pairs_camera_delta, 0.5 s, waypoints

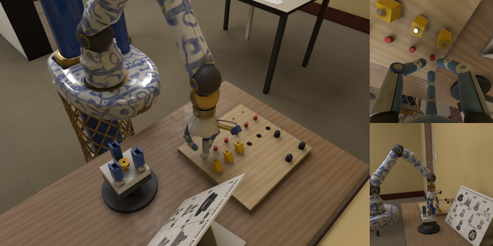R 51 77 823, 1 71 71, -79 44 -43, 25, tips 0 -21 146, 18 10 146, -18 10 147. Base. Camera 704, -2 -71 -71

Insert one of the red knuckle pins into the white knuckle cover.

position x=+1 y=+19 z=+13 rotation rx=-0.1 ry=+0.0 rz=-0.2 grip=+1 thumb thumb_x=+0 thumb_y=+0 thumb_z=+0 index index_x=+0 index_y=+0 index_z=+0 middle middle_x=+0 middle_y=+0 middle_z=+0 | base forward=+0 left=+0 turn_left=+0.0
